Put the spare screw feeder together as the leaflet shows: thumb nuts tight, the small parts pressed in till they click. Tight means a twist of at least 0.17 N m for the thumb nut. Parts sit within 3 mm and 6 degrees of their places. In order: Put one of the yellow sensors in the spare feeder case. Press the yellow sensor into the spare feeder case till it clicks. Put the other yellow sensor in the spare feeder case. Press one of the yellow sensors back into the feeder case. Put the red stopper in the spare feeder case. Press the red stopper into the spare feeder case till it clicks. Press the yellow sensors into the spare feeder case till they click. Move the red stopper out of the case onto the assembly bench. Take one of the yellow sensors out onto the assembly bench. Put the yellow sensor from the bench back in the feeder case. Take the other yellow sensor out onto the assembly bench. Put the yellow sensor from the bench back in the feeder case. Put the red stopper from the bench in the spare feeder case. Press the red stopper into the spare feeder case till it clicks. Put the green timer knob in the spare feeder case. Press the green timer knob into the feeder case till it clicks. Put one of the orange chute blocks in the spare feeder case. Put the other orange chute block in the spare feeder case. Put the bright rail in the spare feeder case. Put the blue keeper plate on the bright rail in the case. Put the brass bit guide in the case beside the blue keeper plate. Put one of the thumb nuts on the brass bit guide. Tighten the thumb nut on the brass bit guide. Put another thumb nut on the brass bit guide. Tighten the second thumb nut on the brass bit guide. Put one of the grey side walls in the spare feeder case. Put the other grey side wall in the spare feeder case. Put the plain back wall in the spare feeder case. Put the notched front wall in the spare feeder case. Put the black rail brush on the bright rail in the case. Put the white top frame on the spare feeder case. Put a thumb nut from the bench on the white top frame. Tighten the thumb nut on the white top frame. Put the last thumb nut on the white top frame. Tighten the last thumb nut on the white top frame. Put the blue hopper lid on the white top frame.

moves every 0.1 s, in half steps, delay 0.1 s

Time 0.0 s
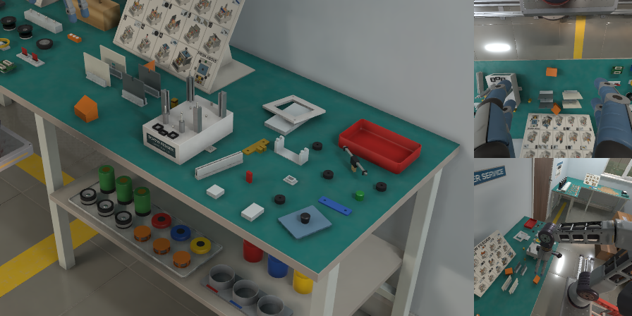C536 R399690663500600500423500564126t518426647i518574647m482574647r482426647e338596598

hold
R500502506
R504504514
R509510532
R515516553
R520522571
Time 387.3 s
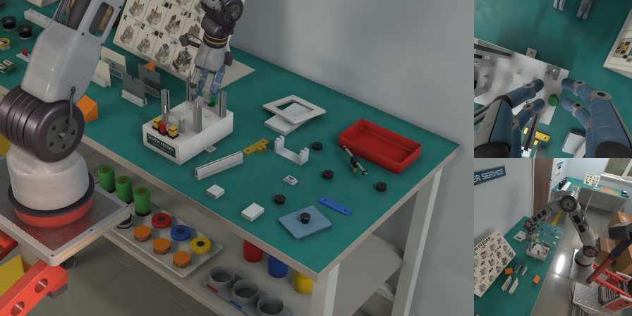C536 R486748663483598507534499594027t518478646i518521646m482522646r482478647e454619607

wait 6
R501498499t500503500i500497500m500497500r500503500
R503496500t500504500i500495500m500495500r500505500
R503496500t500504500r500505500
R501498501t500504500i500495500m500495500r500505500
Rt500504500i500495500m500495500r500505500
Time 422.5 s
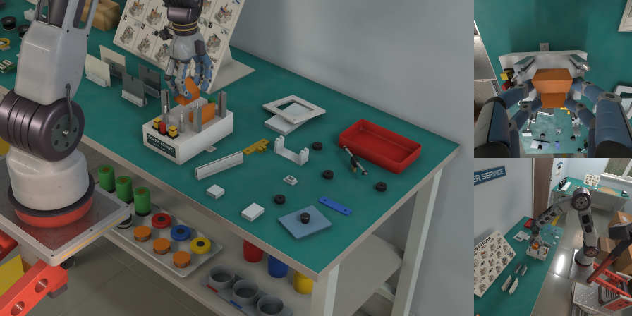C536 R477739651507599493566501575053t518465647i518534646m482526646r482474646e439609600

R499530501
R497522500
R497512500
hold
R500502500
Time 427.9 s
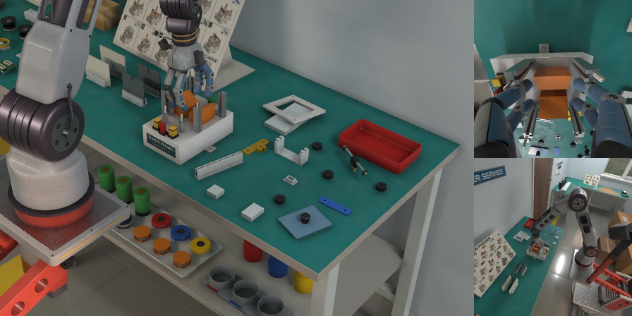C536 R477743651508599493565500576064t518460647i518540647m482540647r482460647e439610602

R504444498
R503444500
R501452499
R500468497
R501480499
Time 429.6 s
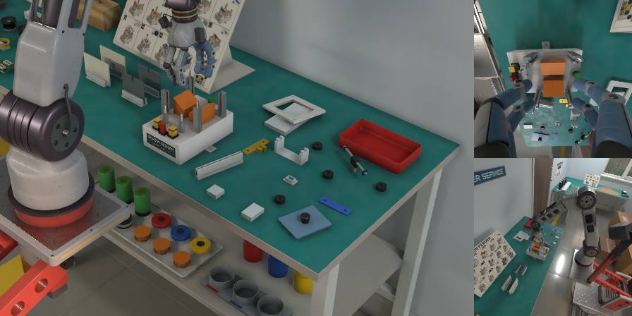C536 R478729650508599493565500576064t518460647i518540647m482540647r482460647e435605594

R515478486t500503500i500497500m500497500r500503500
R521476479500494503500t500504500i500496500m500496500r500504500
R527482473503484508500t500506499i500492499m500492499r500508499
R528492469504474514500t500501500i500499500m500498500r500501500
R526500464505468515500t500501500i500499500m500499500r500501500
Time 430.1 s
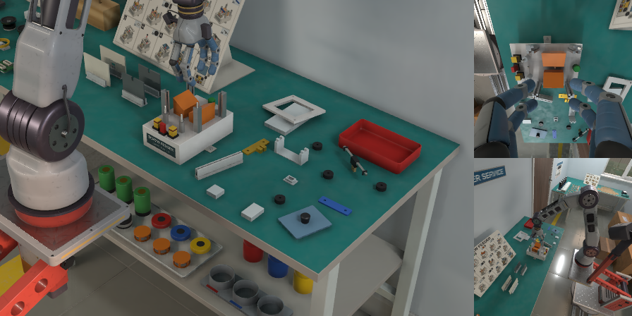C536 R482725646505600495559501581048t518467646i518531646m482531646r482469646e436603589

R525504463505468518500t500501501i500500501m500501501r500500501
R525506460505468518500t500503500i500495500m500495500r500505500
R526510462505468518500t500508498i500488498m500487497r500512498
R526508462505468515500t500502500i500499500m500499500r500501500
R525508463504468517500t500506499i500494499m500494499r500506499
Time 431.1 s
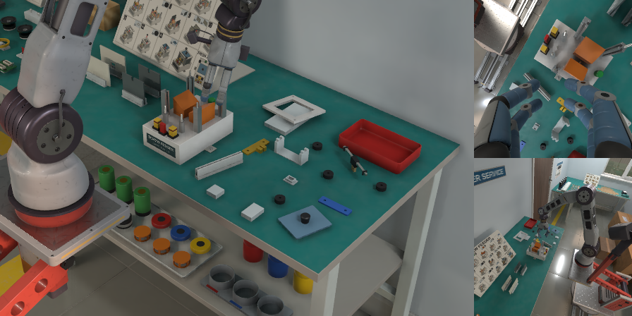C536 R494728627476597500507502600038t518473647i518527647m482526647r482473647e451607584

R517514469501468517500t500507498i500490497m500490497r500510497
R511520472500468516500t500501500i500499500m500499500r500501500
R504530477494466516500t500505499i500494499m500494499r500506499
R499532477494466516500t500499501i500503502m500503502r500497502
R497534479494468516500t500500501i500501501m500501501r500499501
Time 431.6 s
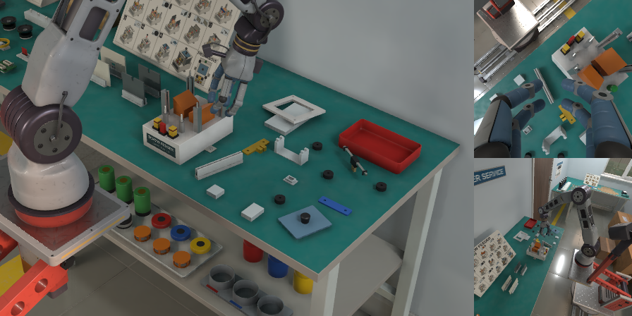C536 R496732620463593491478501597026t518478646i518520645m482520645r482480645e461613587

R497534479494468516500t500499501
R499538480492468515500t500501500i500499500r500501500
R497540482494466516500i500499500r500501500
R499540483495468514500
R496546486495476512500
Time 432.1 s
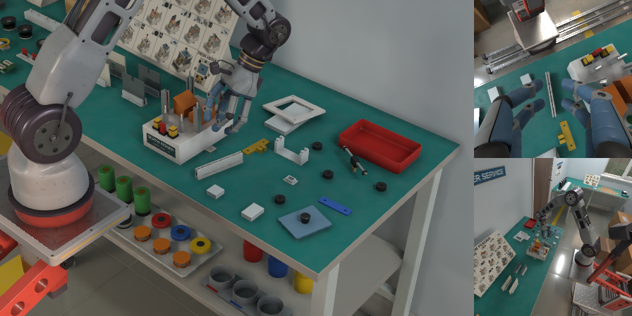C536 R495741614456586475451500587027t518478647i518521646m482522646r482479646e469621594

R495550488498486506500
R495546493
R498530496
R499516499
hold
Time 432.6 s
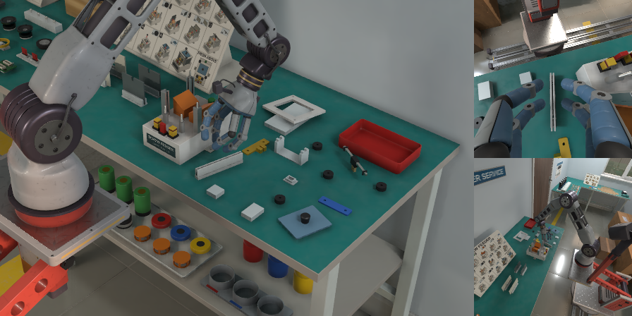C536 R495751612455584470444500583027t518478647i518521646m482522646r482479646e473626597

hold
hold
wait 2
Re497504500
R500498500e494506498
Re493508496
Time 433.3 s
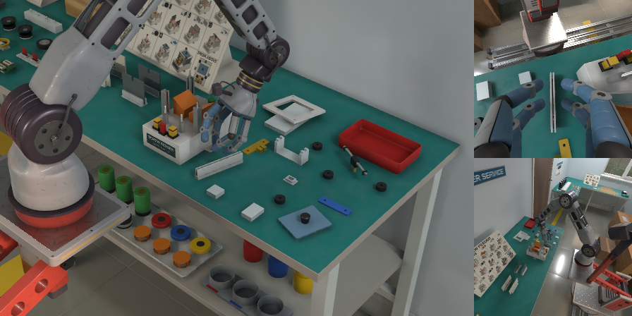C536 R495752612455584470444500583027t518478647i518521646m482522646r482479646e473626597

Re491508495
Re491510495
Re488512495
Re487514494
Re485518492
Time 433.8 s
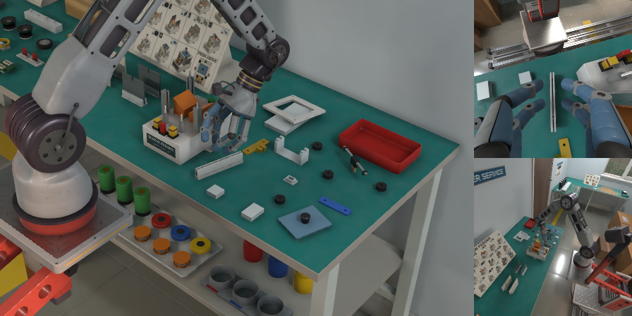C536 R495752612455584470444500583027t518478647i518521646m482522646r482479646e470629595

Re484520491
Re482522490
R500498500e481522488
Re482524490
Re482524490
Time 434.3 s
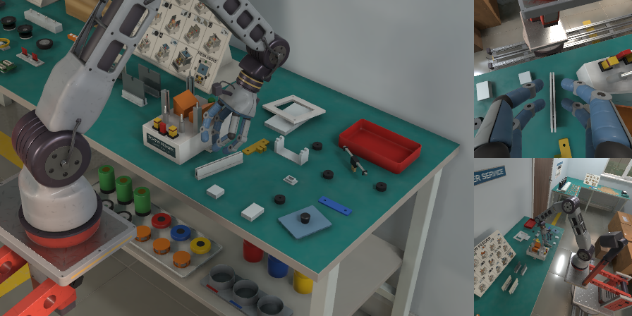C536 R495751612455584470444500583027t518478647i518521646m482522646r482479646e465634593

Re482526490
Re482528490
Re482530490
Re482530490
Re482532490
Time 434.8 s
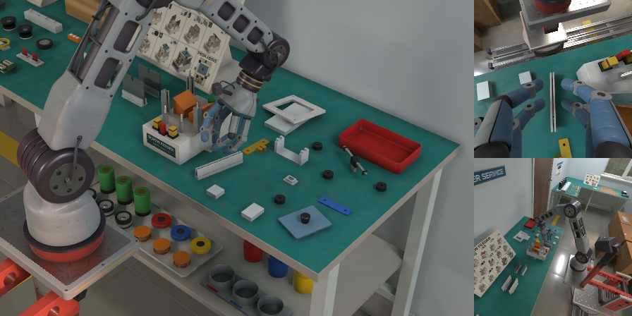C536 R495751612455584470444500583027t518478647i518521646m482522646r482479646e461640590

Re482532490
Re484534488
R500500500e484534488
Re485536490
Re485536490
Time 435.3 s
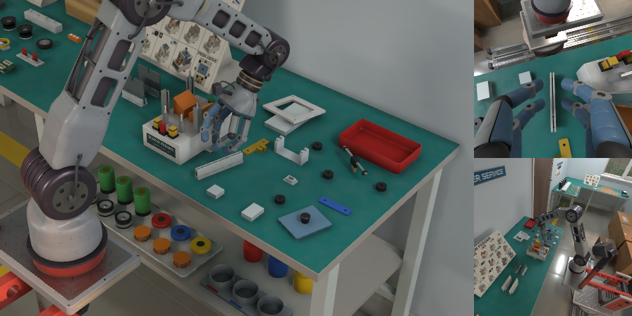C536 R495751612455584470444500583027t518478647i518521646m482522646r482479646e456648587

Re487532491
R500502500e490528494
Re493522496
Re496518496
hold
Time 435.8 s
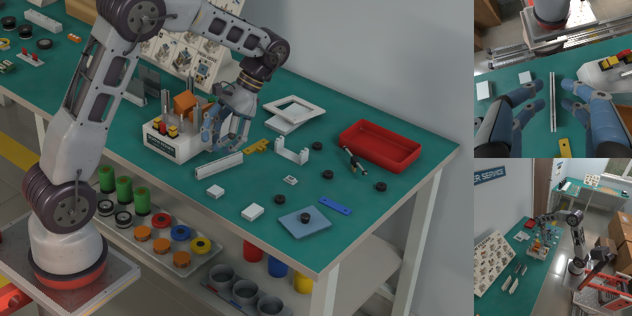C536 R495751612455584470444500583027t518478647i518521646m482522646r482479646e453655585

Re499508499
hold
hold
hold
hold
hold
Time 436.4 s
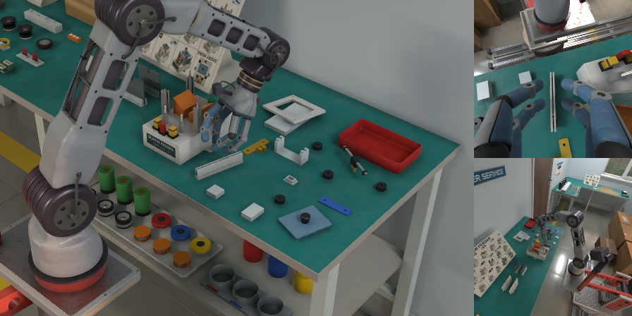C536 R495752612455584470444500583027t518478647i518521646m482522646r482479646e453656584

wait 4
R500506500m500499500
R500514500t500505498i500494498m500493498r500506498
R500526500t500501500i500499500m500499500r500501500
R500536500t500502499i500496499m500496499r500504499
R499542499t500508498i500488496m500488496r500512496
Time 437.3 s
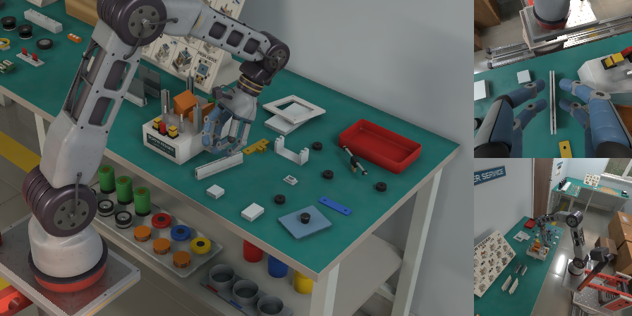C536 R495756612455584470444500583022t518481646i518518646m482518646r482482646e455657585

R499540499497498500500t500501501i500500501m500500501r500500501
R500530500t500502500i500497500m500496500r500503500
R500520500t500497502i500506503m500506503r500494503
Rt500498501m500504501
hold
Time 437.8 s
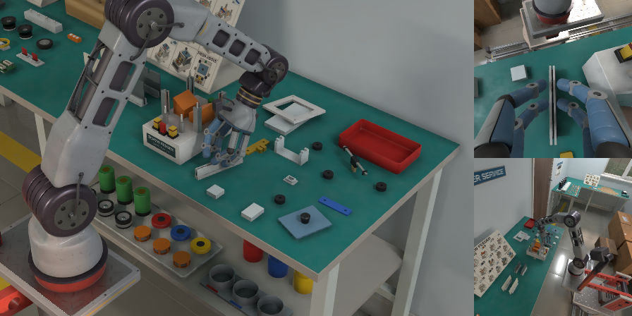C536 R494763612455584468443501582018t518483646i518516646m482516646r482484646e457658587

hold
R500502500
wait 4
Rt500502500i500498500m500499500r500502500
Rt500502499i500497499m500498499r500503499
Rt500509497i500487495m500488496r500513495
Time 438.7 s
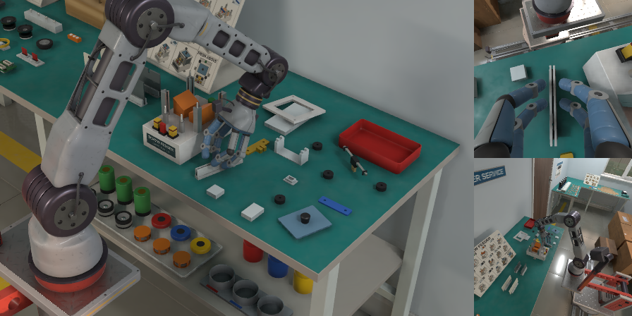C536 R495763612455584468443501582018t518483647i518517647m482518646r482483647e457659587

Rt500502500i500499500m500498500r500501500
Rt500504499i500494498m500495498r500506498
Rt500510495i500485493m500484493r500517492
Rt500522488i500469481m500469482r500533481
Rt500524485i500467476m500463475r500538473
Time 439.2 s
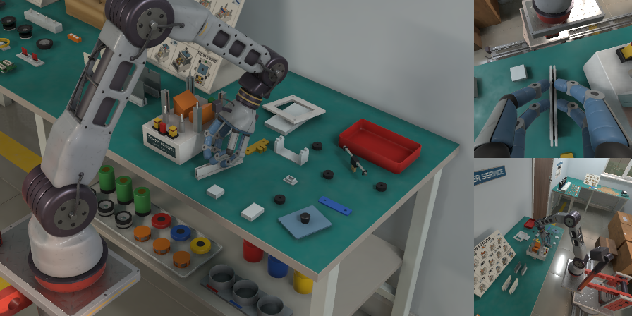C536 R495763612455584468443501582000t518492643i518504642m482511644r482490644e457659587

Ri500470479
Ri500471479
Rr500536474
hold
hold
Rm500464475
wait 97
R500488500
R500476500
R500456500
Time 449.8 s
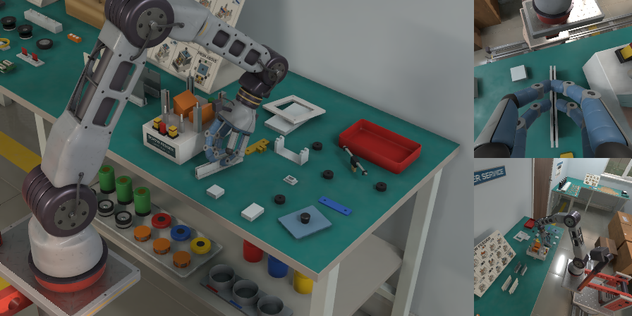C536 R494761612455584468443501582000t518493643i518503641m482511644r482491644e456658587

R501438501
R501420501500504500500
R503414503500508500500
R506418502501520501500
R507424504501530501500
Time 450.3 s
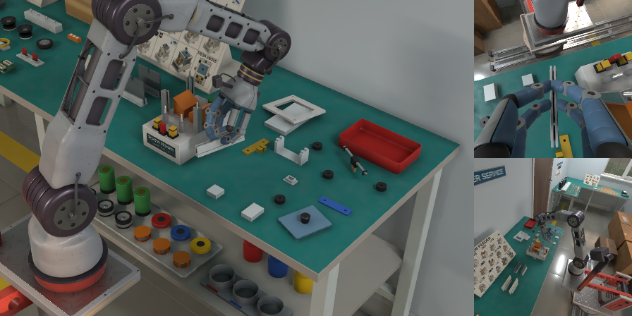C536 R495743612453584472448500586000t518493643i518503641m482511644r482491644e451654582

R509430505500538500500
R507432507500538500500
R506436508500538500500
R505440507500538500500
R501456508500540500500
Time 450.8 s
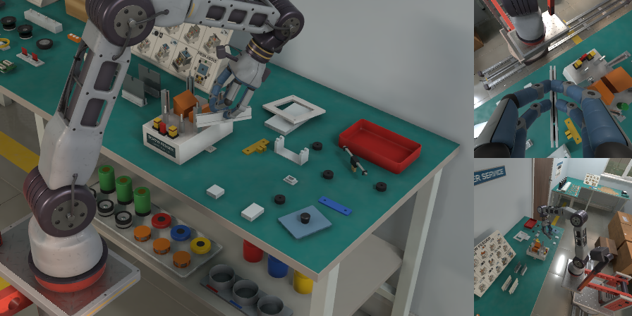C536 R496726615447584488478500598000t518493643i518503641m482511644r482491644e449652577

R498472511501540501500
R494484516501540501500
R491488516500538500500
R490492515500538500500
R491494516500538500500
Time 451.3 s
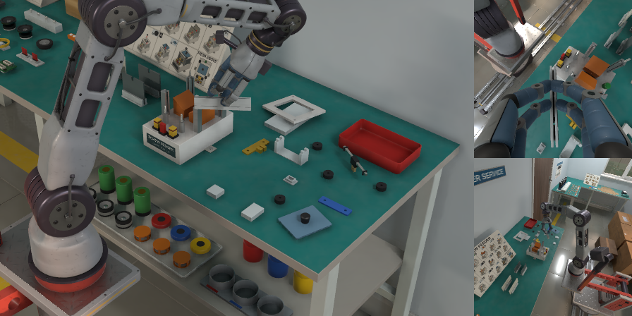C536 R495722619446584506512500599000t518493643i518503641m482511644r482491644e445651574

R491492516500540500500
R491492516500540500500
R490492515500538500500
R488492513500538500500
R488492513500538500500
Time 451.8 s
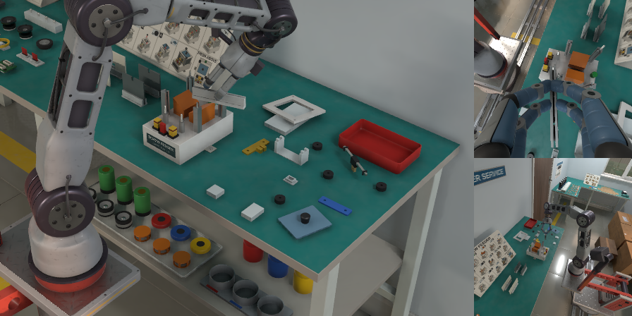C536 R493720623451584524544500590000t518493643i518503641m482511644r482491644e439648570

R490492515501540499500
R491492516500538500500
R490492515500538500500
R490492515500538500500
R488492516501540499500
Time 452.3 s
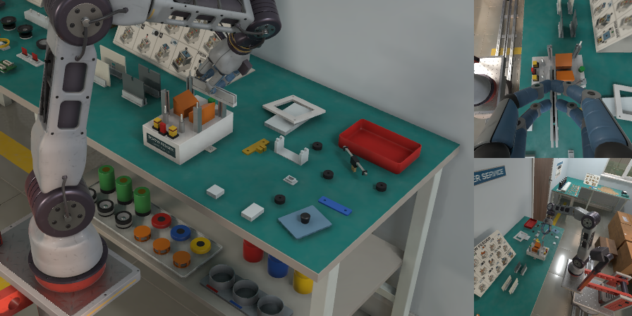C536 R490718627462584538571500570000t518493643i518503641m482511644r482491644e430646565

R488492516501540499500
R488492516500538500500
R488494516500538500500
R487496515500538500500
R485498514500540500500
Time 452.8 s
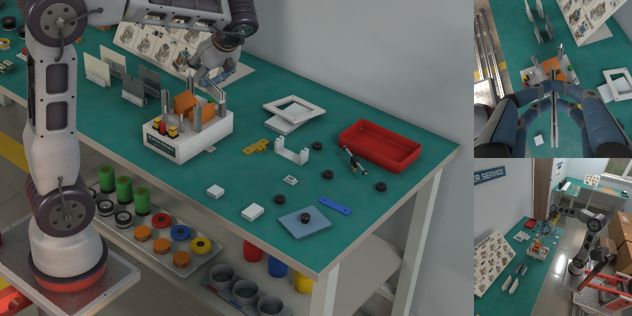C536 R488717632477584549590500543000t518493643i518503641m482511644r482491644e419645561

R485500514500540500500
R485500514501538499500
R485500514501538499500
R485500514500538500500
R484502515500538500500
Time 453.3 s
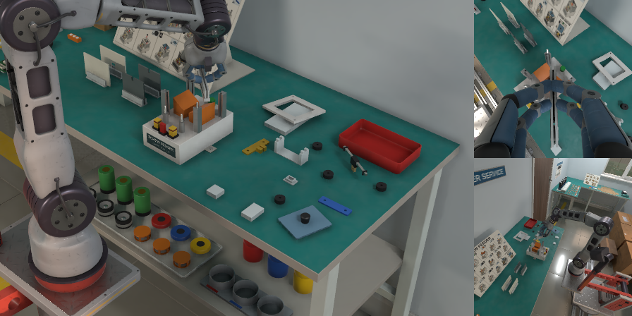C536 R485718636494584554599500510000t518493643i518503641m482511644r482491644e409645555

R484500515500538500500
R482500514500540500500
R485502514500540500500
R482502514500538500500
R484502515500538500500
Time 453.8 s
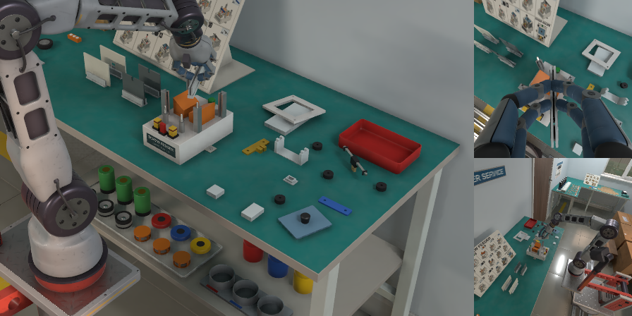C536 R481718640512584553597500477000t518493643i518503641m482511644r482491644e402645548

R482500514500538500500
R484502515500540500500
R484502515500540500500
R484504518500540500500
R485508516501536501500
